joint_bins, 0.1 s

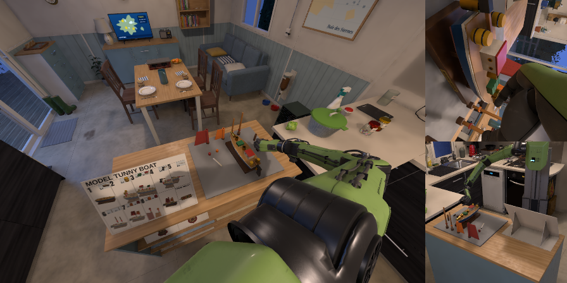R joints -32 66 66 34 -18, 388 -609 154, 75 -47 -47, 46 88 -14, 26, tips 15 19 124, 15 75 125, 7 43 74, -10 40 66. Torso joints 942. Base. Head -37 49. Camera 112 -47 795, 53 -39 -75, -60 -80 0

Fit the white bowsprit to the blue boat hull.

134 124 126 122 128 68 128 128 128 128 128 128 128 128 128 128 128 128 128 128 128 128 128 128
